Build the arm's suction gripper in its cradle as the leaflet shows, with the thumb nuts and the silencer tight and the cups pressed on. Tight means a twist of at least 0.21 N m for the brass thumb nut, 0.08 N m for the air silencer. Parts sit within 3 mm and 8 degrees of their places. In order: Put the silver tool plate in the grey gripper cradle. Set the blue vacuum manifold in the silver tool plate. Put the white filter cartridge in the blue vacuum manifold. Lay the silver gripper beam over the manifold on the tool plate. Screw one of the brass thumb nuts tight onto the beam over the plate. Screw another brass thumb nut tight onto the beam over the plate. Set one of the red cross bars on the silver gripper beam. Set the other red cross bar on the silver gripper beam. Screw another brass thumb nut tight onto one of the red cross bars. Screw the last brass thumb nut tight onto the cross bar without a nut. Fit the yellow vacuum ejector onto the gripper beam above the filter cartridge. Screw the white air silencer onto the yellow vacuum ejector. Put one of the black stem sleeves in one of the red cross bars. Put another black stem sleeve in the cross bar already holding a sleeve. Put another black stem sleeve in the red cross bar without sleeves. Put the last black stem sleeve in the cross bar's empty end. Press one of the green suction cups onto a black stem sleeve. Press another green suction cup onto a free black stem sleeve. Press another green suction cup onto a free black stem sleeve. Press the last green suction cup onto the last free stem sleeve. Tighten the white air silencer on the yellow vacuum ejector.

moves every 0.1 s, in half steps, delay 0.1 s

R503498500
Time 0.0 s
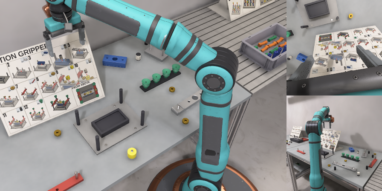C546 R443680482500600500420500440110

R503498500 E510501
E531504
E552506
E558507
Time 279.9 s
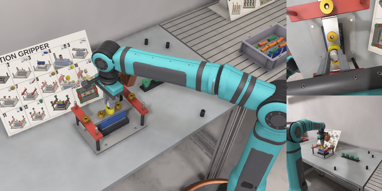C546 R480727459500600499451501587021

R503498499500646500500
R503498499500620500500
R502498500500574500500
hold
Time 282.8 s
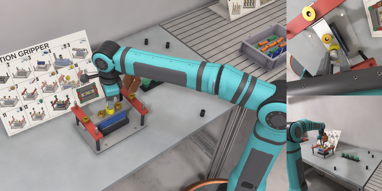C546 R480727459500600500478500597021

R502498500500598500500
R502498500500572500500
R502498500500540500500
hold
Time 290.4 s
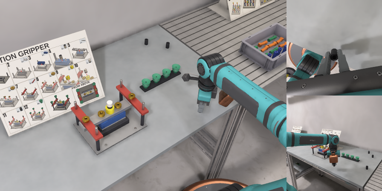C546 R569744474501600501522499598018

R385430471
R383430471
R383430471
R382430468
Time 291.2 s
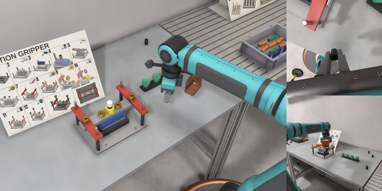C546 R530720464500600501521499598018

R398468473
R422490478
R454504485
R478504494
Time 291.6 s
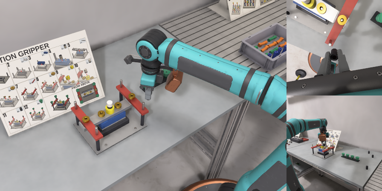C546 R515716461500600501521499598018

hold
hold
R500498498500498500500
hold
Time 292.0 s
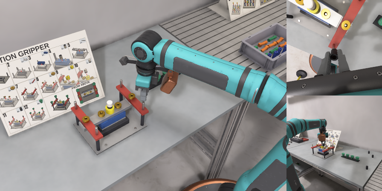C546 R512716460500600500521500598018

R502498498
hold
R504502499
R504510497
R502518498
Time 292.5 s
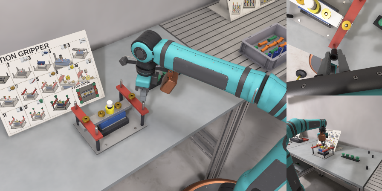C546 R512717460500600500520500598018

R502522498
R502528500
R502536500
R502542500
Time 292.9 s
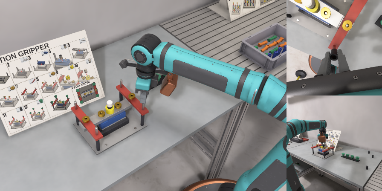C546 R512720460500600500520500598018

R502546500
R502542500
R502530498
R502518498
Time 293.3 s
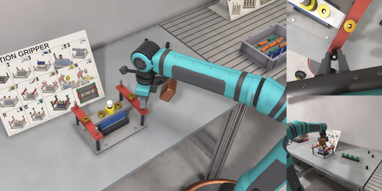C546 R512728460500600500520500598018

hold
hold
hold
R502502500498500500511
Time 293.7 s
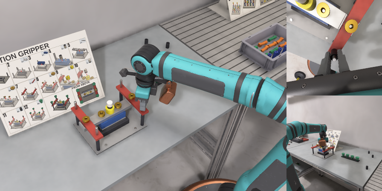C546 R512730460500600500520500598018

hold
hold
hold
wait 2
R502472498
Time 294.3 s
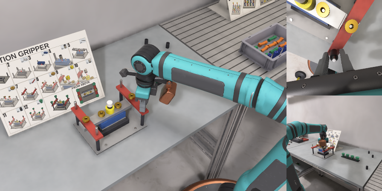C546 R512730460500600499520501598029

R504446501
R523428520
R546434544
R570460571
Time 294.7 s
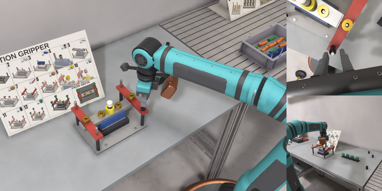C546 R515721463500600499520501598029

R586492588502502500500
R596516597
R599528600
R601532599
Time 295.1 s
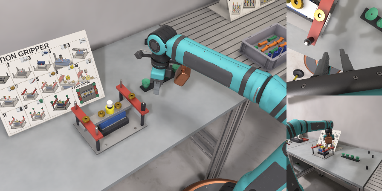C546 R529721478499600499521501598029

R599534599502502498500
R600534601
R600534601
R600534601
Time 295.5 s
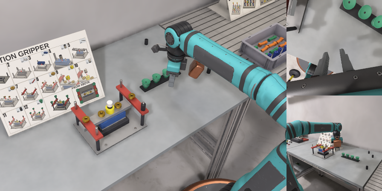C546 R545727495499600499522501598029

R600536601
R600534601
R600536601
R600534601502502498500
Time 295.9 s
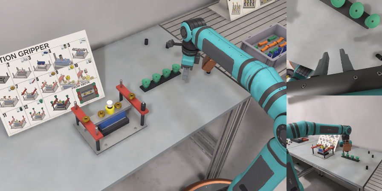C546 R562733511499600499522501598029

R600534599502502498506
R598534601
R599534600
R599536600
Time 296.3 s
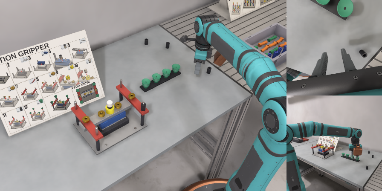C546 R578739528500600499523501597035

R596534597
R583530581502502500500
R563522561
R537512536
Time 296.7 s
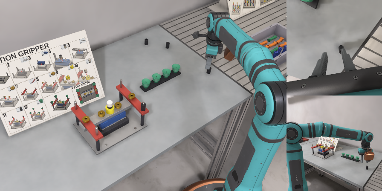C546 R592744543499600499523501597035

hold
hold
hold
hold
hold
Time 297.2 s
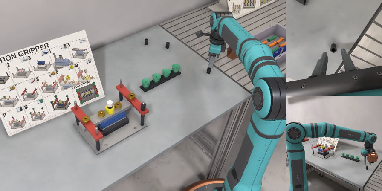C546 R594745545500600500523500597035

hold
R499498496
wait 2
R497514495
R497532495
R497544495
R499546496
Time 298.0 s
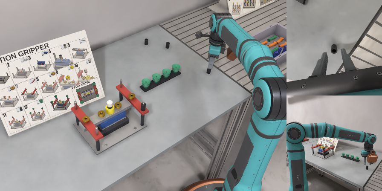C546 R594748544500600500523500597035

R499534496
R499524496
hold
hold
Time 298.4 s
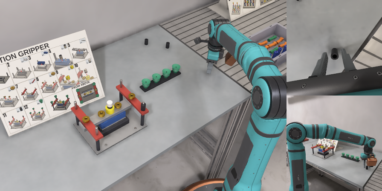C546 R593754544500600500523500597035

hold
R500498498500500498479
hold
hold
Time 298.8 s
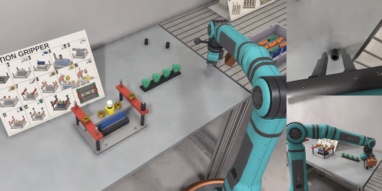C546 R593755544500600500523500597019

hold
hold
R501498498500500500495
hold
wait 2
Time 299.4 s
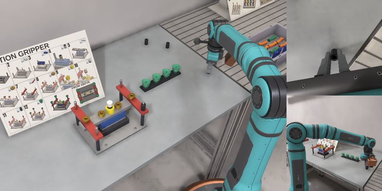C546 R594755544500600499523500597018

R495474495
R486452491
R455436474
R422440457
R396448443
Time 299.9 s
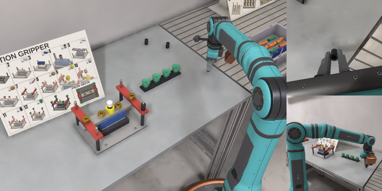C546 R591749543501600500523500597018

R386452437
R382456436
R381456434
R381458434
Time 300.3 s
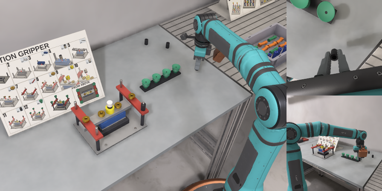C546 R571740532501600500523500597018

R381456434
R381456434
R381456434
R382458436
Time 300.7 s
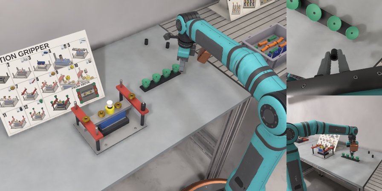C546 R554734523501600500524500597018

R382458436
R382458436
R382458436
R381458434
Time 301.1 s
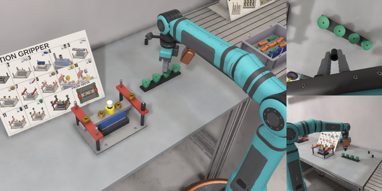C546 R532727512501600500524500597018

R379456435
R380456437
R382458436
R382462436
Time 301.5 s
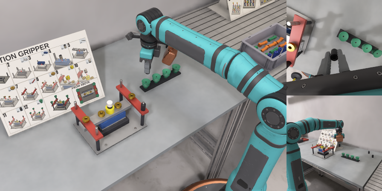C546 R512720501501600500523500597018

R384468436
R400484446
R424498459
R457506475
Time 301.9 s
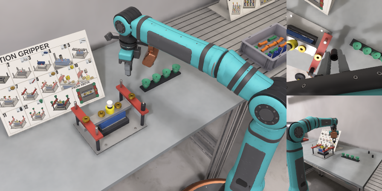C546 R495715493501600500523500597018

hold
hold
hold
hold
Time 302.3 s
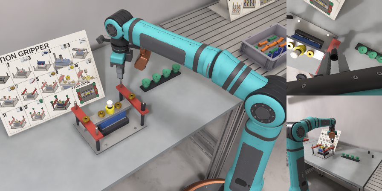C546 R490716490501600500523500597018

hold
hold
R504498501
hold
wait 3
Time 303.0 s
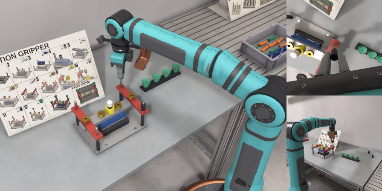C546 R490716490501600500523500597018

R502506500500500502500
R502514500
R502520500
R502524500
R502530500
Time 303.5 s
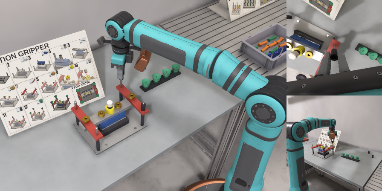C546 R490719490500600500523500597018

R502538500
R502544500
R502544500
R502536500
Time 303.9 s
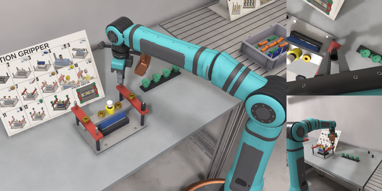C546 R490726490500600500523500597018

R502524500
hold
hold
hold
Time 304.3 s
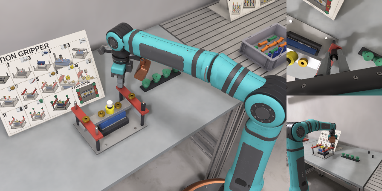C546 R490730490500600500523500597018

R502500500500500502511
hold
hold
hold
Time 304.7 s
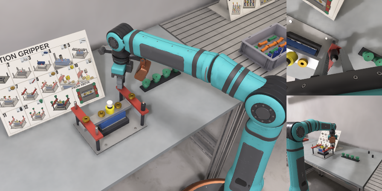C546 R490730490499600500523500597029

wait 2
R501474498
R503450503
R510430524500498500500
R517432554500494500500
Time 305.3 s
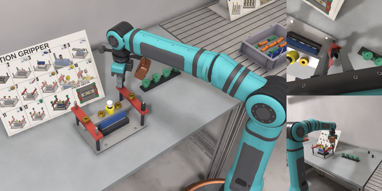C546 R490725490499600500523500597029

R525458587500492500500
R531488610500490500500
R535514623502490500500
R538526627502488500500
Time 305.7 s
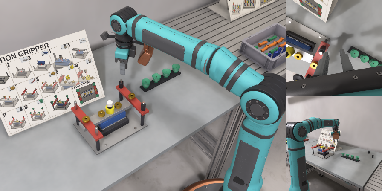C546 R494719505499600499519501598029

R538532627502488500500
R537534628502488500500
R537536628502488500500
R537534628502488500500
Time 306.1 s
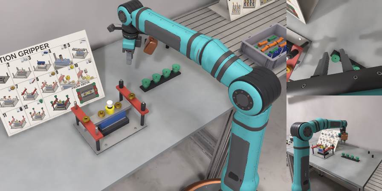C546 R500725526499600500512500599029

R537534629502490498500
R536534629502490498500
R536536628502490500500
R536534628502488500500
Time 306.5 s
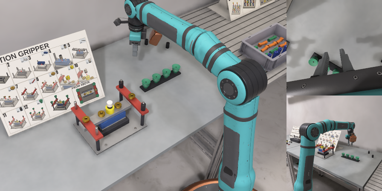C546 R505730545500600500506500600029

R536534628502488500500
R536534627500488500506
R536534628500490500500
R535534626502490500500
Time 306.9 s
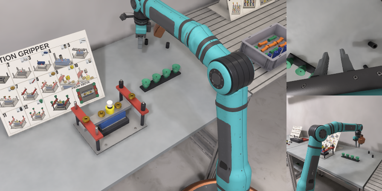C546 R511737569499600499499501600035

R535534627502488500500
R534534623502488500500
R529528604502490500500
R523522578
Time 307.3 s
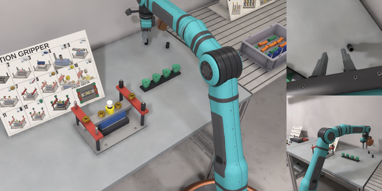C546 R516742587499600499493501600035

R514510543502496500500
R506502519
hold
hold
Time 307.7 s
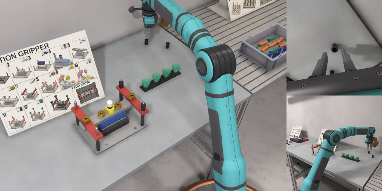C546 R519745598499600500490500599035

hold
hold
hold
R496496496
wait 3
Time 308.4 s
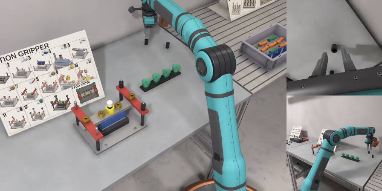C546 R519745598499600500490500599035

hold
R500516498500500498500
R500534498
R500548498
R500546498
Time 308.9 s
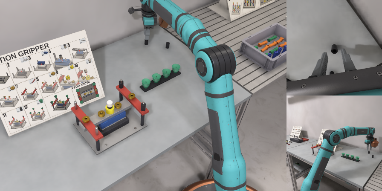C546 R519748598500600500490500599035

R500534498
R500522498
hold
hold
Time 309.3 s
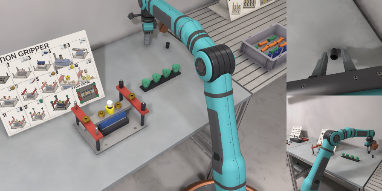C546 R519754598500600500490500599035

hold
R500496498500502500479
hold
hold
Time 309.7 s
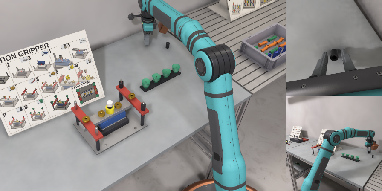C546 R519755598500600500490500599025

hold
hold
R500498496500500500495
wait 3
R497472494
R492450483
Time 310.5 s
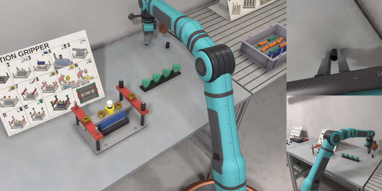C546 R519755598500600500491500600018

R476434452
R460434418500498498500
R446440392
R441442380500498500500
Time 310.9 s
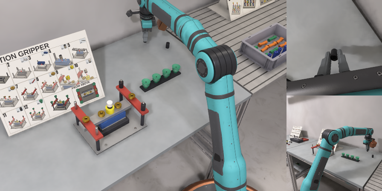C546 R516747592500600500490500600018

R440446377
R440448377
R438448377
R440448377
